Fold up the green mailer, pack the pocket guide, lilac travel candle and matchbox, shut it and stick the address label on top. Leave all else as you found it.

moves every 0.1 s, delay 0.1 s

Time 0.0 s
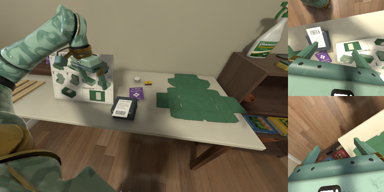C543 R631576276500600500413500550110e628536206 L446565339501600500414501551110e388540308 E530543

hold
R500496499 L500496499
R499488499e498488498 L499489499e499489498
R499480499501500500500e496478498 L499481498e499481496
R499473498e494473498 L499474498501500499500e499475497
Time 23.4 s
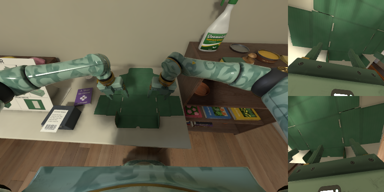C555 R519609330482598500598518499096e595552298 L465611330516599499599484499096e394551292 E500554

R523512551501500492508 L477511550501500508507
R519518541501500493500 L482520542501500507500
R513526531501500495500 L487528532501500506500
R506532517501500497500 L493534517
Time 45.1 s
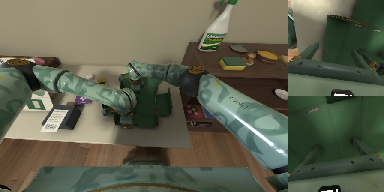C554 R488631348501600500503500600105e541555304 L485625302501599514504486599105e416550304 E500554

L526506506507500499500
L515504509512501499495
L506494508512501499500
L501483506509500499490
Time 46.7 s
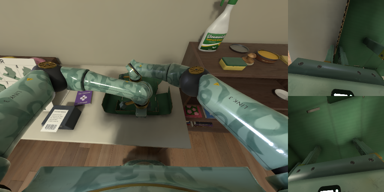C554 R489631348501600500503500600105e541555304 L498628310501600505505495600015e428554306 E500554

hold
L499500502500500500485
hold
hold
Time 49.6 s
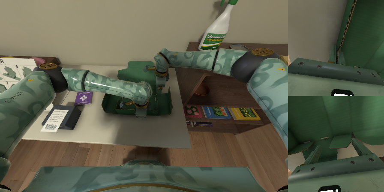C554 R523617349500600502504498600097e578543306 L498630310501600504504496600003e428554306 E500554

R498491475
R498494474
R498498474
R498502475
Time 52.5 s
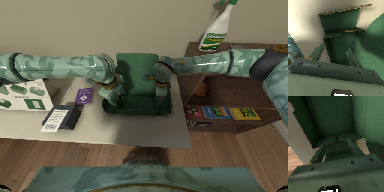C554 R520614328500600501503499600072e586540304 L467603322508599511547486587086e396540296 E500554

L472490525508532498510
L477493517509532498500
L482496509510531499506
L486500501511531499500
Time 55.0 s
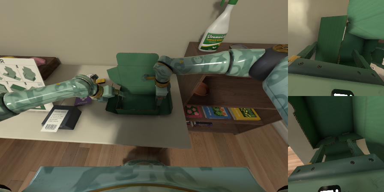C554 R520614328500600500503500600072e586540304 L461618333541584534590457496110e379560274 E500554

L518482513508496494500
L518489511504498494492
L515494509501499495500
L511496507500500496488
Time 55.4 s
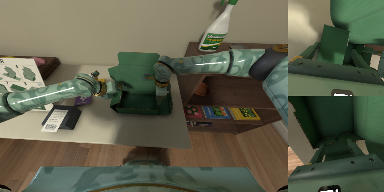C554 R520614328500600500504500600072e586540304 L468611337545577544587451497102e381562275 E500554

L506497505500500496500
L500499503501500497489
L495503501
L493506501500501502480
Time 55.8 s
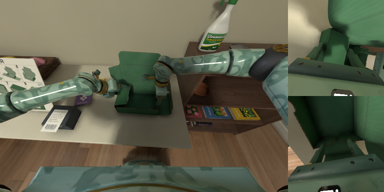C554 R520614328500600500503500600072e586540304 L469611339549575545585447497080e382563276 E500554

R501506500 L494506500500500508500
L497505500500500514491
L499505500501500517500
L500506500501500518496
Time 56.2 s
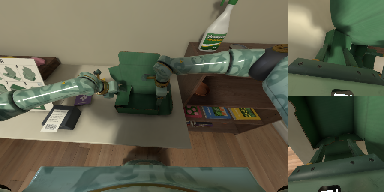C554 R520614328500600500503500600072e586540304 L467613339538581545591459496051e383562278 E500554

L500511500500500519500
L500515500500500519497
L499519500501500518500
L499521500501500517496
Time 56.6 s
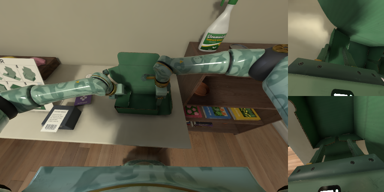C554 R520614328500600500503500600072e586540304 L467618339515588546599485496045e391563286 E500554

L498521500500500512500
L496520500500500508493
L495513500
L494507500500500501488
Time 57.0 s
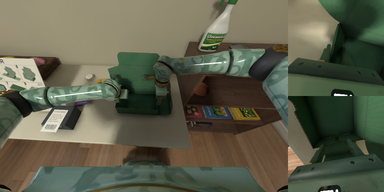C554 R520614328500600500503500600072e586540304 L466626339502589546600501495034e397566289 E500554

L493505501
L492505501500499501490
L492505501500499501488
L493505501500499501491
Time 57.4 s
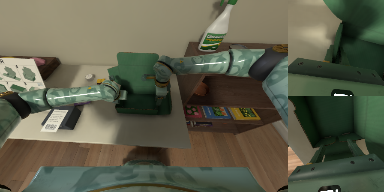C554 R520614328500600500503500600072e586540304 L464627339502589547600500495016e396567288 E500554

L495505501500500501493
L496506501
L496509501
L496513501
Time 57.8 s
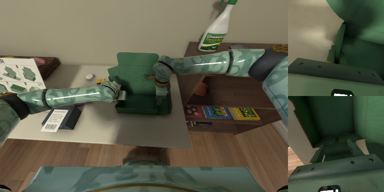C554 R520614328500600500503500600072e586540304 L463628339502588547600500494009e395567288 E500554

L496516500
L497518500
L498521500
L498522500
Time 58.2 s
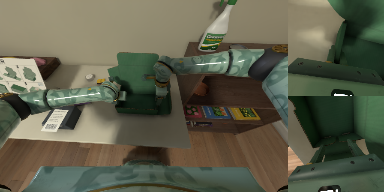C554 R520614329500600500504500600072e586540305 L463629340502589546600501495010e396567288 E500554

L498521500
L499519500502499500495
L499519501503499500514
L499517501503499500497
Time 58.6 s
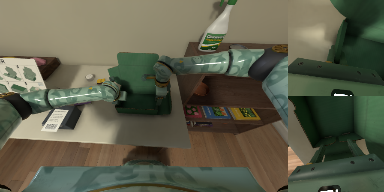C554 R520614329500600500503500600072e586540305 L463630339502590544600501494009e396568289 E500554

L499509501504499500487
L498501502
L498499503
L499499503
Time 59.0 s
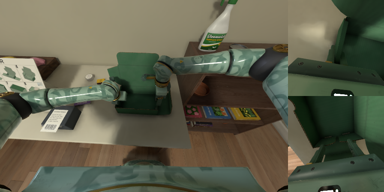C554 R520614328500600500503500600072e586540304 L463630338501591541600501495010e396567288 E500554

L499500503506499500497
hold
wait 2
R500504500500500500503
R500500499500501500505
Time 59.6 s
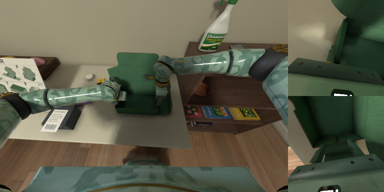C554 R520614328500600500503500600072e586540304 L463630338502591542600501495009e396567288 E500554

R500485493500503500500
R500471486500507501500
R500472481501517504500
R501483479502527506500
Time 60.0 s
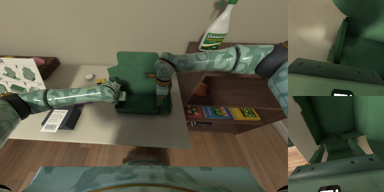C555 R521607325499600501508499600077e588536303 L463630338502590544600501495009e396567288 E500554

R502491480502533507500e522511490
R503494481502535507505
R504495485502535508500
R506496491501535509507
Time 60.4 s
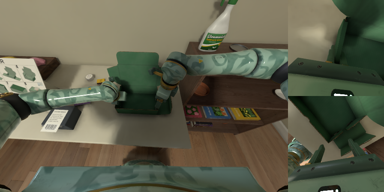C554 R521602316491599507552499586079e597539299 L463630338502590544600501495009e396567288 E500554

R508497497500535510500
R510497504499534511511
R512498512499533513500
R515498518498533514513
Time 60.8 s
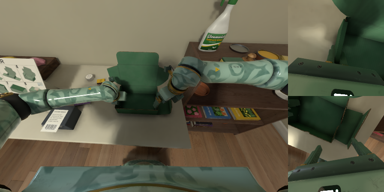C554 R525600315482597515587509548097e606545293 L463630338502590544600501495009e396567288 E500554

R516497522498532515500
R514497523498529514500
R509498515499519508500
R503499506500507503500
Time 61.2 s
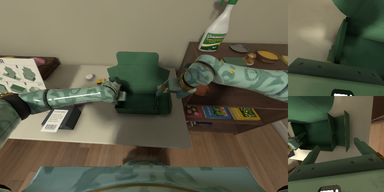C554 R532598324470592524595530503110e615551284 L463630338501590544600501495009e396567288 E500554

hold
R499500500500500500500
hold
hold
R498522503499500502500
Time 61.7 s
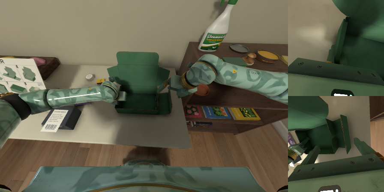C554 R533598325469592525594533496110e616552283 L463630338501590544600501495009e396567288 E500554

R495543506499501505500
R495548506498500505500
R496542504498500505500
R493534502499500505500
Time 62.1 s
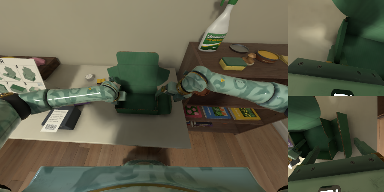C555 R531612327465591524593537495110e615560282 L463630338501590544600501495009e396567287 E500554

R490525501501500504500
R486511502502501502500
R485498503504502500500
R486487504509504500500e495499506
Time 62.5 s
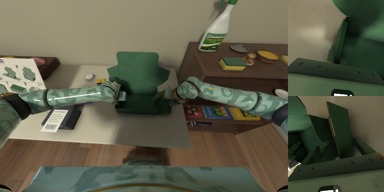C554 R527623328460588524590542495110e612567281 L463630338501590544600501495009e396567288 E500554

R486480506513505501500
R484477509514506503500
R482477512513506505500
R482481513509505505500
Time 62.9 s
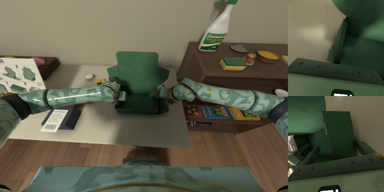C554 R522615330462583540590544496110e610567283 L462630338501590544600501496009e396567288 E500554

R483486512505502505492
R486492511502501505500
R490496509501500505488
R495499506501500504500
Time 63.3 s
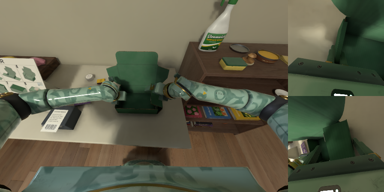C554 R515609335458577549586550495102e606569285 L462630338501590544600501497009e396567288 E500554

R500499503501500503489
R505502501500500501500
R507505501500499498480
R507506501500500492500
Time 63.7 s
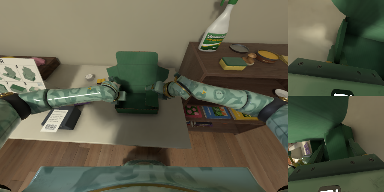C554 R514609337455575550584553495080e606570285 L462630338501590544600501496009e396567288 E500554

R503505501500500487491
R502506500499500484500e483484521
R501507500498500482495e479479524
R501511499498500481500e474475526
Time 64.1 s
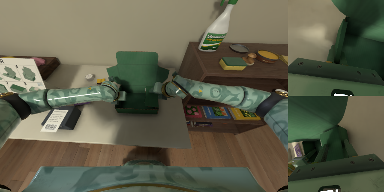C554 R517611337468581549592539495052e603566289 L462630338501590544600501496009e396567288 E500554

R501515499499500481497e472476524
R502520500499500482500e470482521
R502522501499500484496e470488516
R503520501499500488500e478494510
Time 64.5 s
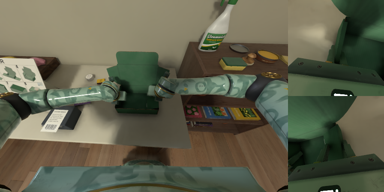C554 R517618337492588547599512495044e591557299 L462630338501590544600501496009e396567288 E500554

R504516500500500493494e487499505
R506512499500500497500e496501501
R506508499499500499488e501499500
R507505499e504500499
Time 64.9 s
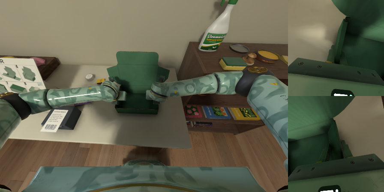C555 R518624337502588547600500495035e585555302 L462630338501590544600501496009e396567288 E500554

R507504499500501500490e505501498
R508505499500501499487e504501498
R506505499500500499491e503500499
R504506499500500500493e502502499
